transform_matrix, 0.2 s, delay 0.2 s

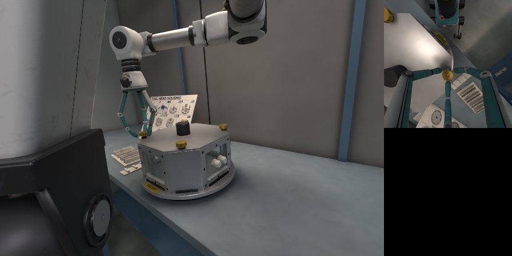R 451 7 180, 0 0 -100, 51 86 0, 37, tips 0 -25 200, 21 12 200, -22 13 200. Base. Camera -143 -169 328, 97 1 -25, -2 -99 -10
matrix: -0.862 0.507 0.001 0.451 0.507 0.862 -0.003 0.007 -0.002 -0.002 -1.000 0.180; gripper: 0.037; thumb: 0.000 -0.025 0.200; index: 0.021 0.012 0.200; middle: -0.022 0.013 0.200
base: 0.000 0.000 0.000

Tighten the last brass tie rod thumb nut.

matrix: -0.861 0.509 0.000 0.451 0.509 0.861 -0.002 0.007 -0.001 -0.002 -1.000 0.180; gripper: 0.029; thumb: 0.000 -0.020 0.200; index: 0.018 0.010 0.200; middle: -0.018 0.010 0.200
